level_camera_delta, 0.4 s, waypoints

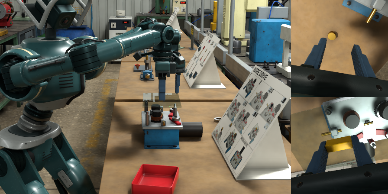R 59 377 1609, 0 100 0, 1 0 100, 43. L 98 415 1861, 0 100 0, -98 0 -19, 48. Base. Camera 554, 0 23 97, 100 -1 0

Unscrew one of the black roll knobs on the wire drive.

R499500405500503500490 L482494434500597500500 B500500500
